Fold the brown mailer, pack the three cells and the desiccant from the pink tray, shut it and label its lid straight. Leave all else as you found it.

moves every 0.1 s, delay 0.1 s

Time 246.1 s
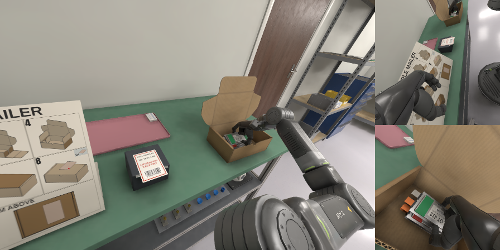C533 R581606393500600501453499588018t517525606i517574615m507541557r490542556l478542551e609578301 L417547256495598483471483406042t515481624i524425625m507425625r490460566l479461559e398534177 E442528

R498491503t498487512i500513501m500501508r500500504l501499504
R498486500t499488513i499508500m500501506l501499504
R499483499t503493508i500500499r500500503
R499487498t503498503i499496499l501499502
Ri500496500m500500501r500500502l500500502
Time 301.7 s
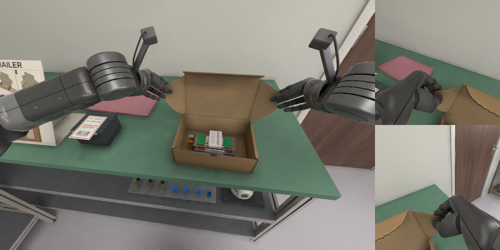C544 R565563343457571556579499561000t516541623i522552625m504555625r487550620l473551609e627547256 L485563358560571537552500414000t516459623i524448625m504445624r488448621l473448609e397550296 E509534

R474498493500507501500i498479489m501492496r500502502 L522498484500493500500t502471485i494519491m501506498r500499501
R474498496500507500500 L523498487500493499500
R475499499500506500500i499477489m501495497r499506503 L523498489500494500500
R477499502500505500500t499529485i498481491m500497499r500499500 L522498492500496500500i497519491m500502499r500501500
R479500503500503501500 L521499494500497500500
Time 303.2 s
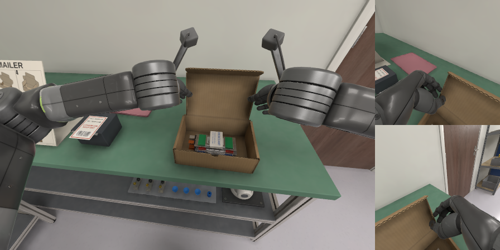C544 R549562341468571563589499545008t522536623i522565627m504555624r488553621l473555609e613545273 L499562350552570548567500426010t521464623i522436627m504444624r488447620l473445609e415547306 E509534

Rt495496501i499499499m500505501r499507501l500507500 Lt495504501i499501498m500496501l499492500
R500497498t498497501i499500499m500505501r499508501l500506500 L500498498t498503501i499499499m500496501r499494501l499493500
R503491492t500496500i499503499m500506500r499508501l500507500e504493495 L494491493t500504500i499497499m500494500r499493501l500492500
R509482485500499500500t500498500i500501499m500503500r500504500l500503500 L486483489500501500500t500502500i499498499m500496500r500496500l500496500
R522474481499494497500t500493500i500506500m500507500r500507500l500507500 L472474490499506503500t500507500i500494500m500493500r500493500l500493500
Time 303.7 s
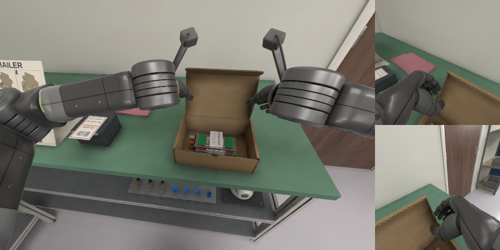C544 R549562341468571563589500546022t515528625i521567625m504564625r487565622l473567609e614544273 L499562350553571547566500425023t515472625i521433625m504436625r488435621l472433609e415546306 E509534

R533471481496486493500t500497500i500503500m500503500r500503500l500503500 L462472495499513507500t500503500i500497500m500497500r500497500l500497500
R534475493493477489500t500492500i500509500m500508500r500508500l500508500 L465475506498523513500t500508500i500492500m500492500r500492500l500493500
R526481505491469485500t500498500i500502501m500503500r500502500l500502500 L477481514498531517500t500503500i500499501m500498500r500497500l500498500
R519487515490465483500t500493500i500505501m500507500r500507500l500507500 L488486521497536519500t500507500i501495501m500493500r500493500l500493500e483494487
R516489518490463483500t500497500i500500501m500502500r500502500l500502500 L492489522497537520500t500503500i501500501m500498500r500498500l500497500
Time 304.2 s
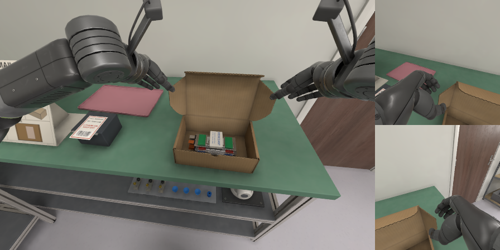C544 R562551335462580547573494568040t515520624i521576625m504574625r487575622l472577609e626541258 L485551349552580531544506410040t515480624i520424625m504426625r487425622l473424609e399543297 E509534

R513489518491463483500t500492500i500506500m500507500r500507500l500507500e499494500 L494489521498537520500t500507500i500494500m500492500r500493500l500492500
R511488516491463483500t500494500i500506500m500506500r500506500l500505500e493489508 L496489519498537520500t500506500i500495500m500494500r500494500l500494500
R507490516491464482500t500495500l500505500e486489518 L500490519498536519500i500495500l500496500
R504494518491463482500t500499500i500501500m500501500r500501500l500501500e479490527 L503494518498536520500t500501500i500499500m500499500r500499500l500501500
R496500520490463482500t500497500i500503500m500503500r500503500l500503500 L510499517498537520500t500503500i500497500m500497500r500497500l500498500
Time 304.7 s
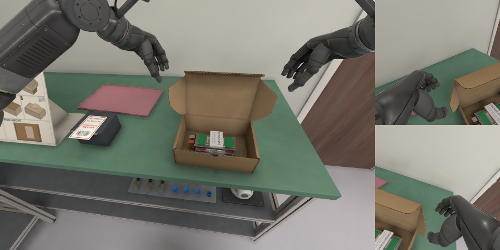C544 R568547341468594514524494597054t515513625i521582626m504581625r487582622l472584609e624537259 L482547357535594501488506401054t515487625i521419625m504418625r487418622l473415609e402539298 E509534

R490505520490464482500t500497500 L517504515498537520500t500503500
R481510520491466483500 L525510512498535519500
R477513519492468485500 L528513509499531517500l500499500
R478512514494474488500 L525512506499525514500
R484508509496482491500 L518508503499518510500
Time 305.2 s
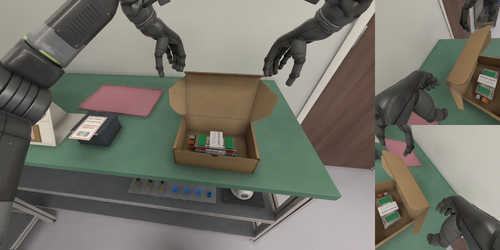C544 R563550351499599485462514591061t515509625i521585626m504585625r487585622l472587609e607533275 L490550365496599485431487428061t515491625i521415625m504415625r487415622l473413609e424534307 E509534

R491503504499491495500 L510503501500510505500
R496500501500496498500
L500499499
hold
hold
